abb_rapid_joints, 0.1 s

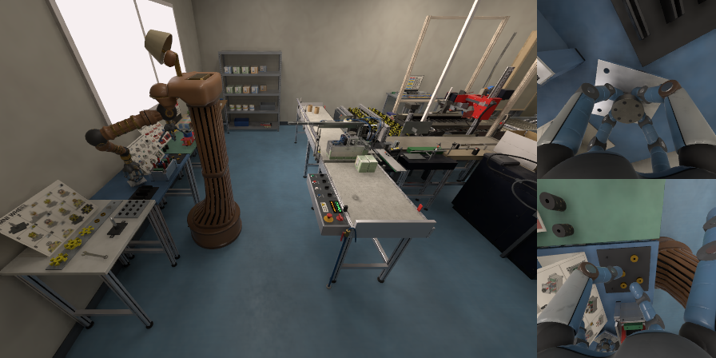R joints 74 101 -132 135 66 -53 -67, 409 -391 198, 0 0 -100, -66 75 0, 26, tips 0 -23 179, 146 0 158, 0 22 178, -146 0 158. L joints 36 81 -130 102 69 -54 2, 574 166 52, 0 0 -100, -27 96 0, 30, tips 0 26 175, 21 0 175, 0 -23 176, -27 0 175. Torso joints 527. Base. Camera -602 1650 1101, -1 -82 -58, -100 1 0
T_ROB_R: MoveAbsJ [74.1,101.5,-132.0,134.5,66.3,-52.5,-66.9], vmax, fine, tool0;
T_ROB_R: g_MoveTo 26.2;
T_ROB_R: Set_thumb [0.0,-23.3,178.6];
T_ROB_R: Set_index [145.6,0.3,157.8];
T_ROB_R: Set_middle [-0.3,22.5,178.4];
T_ROB_R: Set_ring [-145.6,-0.1,157.5];
T_ROB_L: MoveAbsJ [36.3,81.2,-129.8,102.4,69.2,-54.0,1.6], vmax, fine, tool0;
T_ROB_L: g_MoveTo 29.5;
T_ROB_L: Set_thumb [0.0,25.7,175.4];
T_ROB_L: Set_index [20.8,0.3,174.8];
T_ROB_L: Set_middle [-0.2,-23.4,175.8];
T_ROB_L: Set_ring [-26.6,0.2,175.1];
Set_torso [527.4];
Set_base [0.0,0.0,0.0];

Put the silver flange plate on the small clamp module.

T_ROB_R: MoveAbsJ [74.2,101.5,-132.0,134.6,66.3,-52.5,-66.9], vmax, fine, tool0;
T_ROB_R: Set_index [145.0,0.3,158.4];
T_ROB_R: Set_ring [-145.2,-0.1,157.9];
T_ROB_L: MoveAbsJ [37.3,85.0,-128.0,106.5,71.6,-55.6,2.2], vmax, fine, tool0;
T_ROB_L: g_MoveTo 14.6;
T_ROB_L: Set_thumb [0.0,11.9,168.4];
T_ROB_L: Set_index [0.0,-0.4,162.1];
T_ROB_L: Set_middle [0.5,0.1,162.1];
T_ROB_L: Set_ring [-4.2,0.0,162.9];
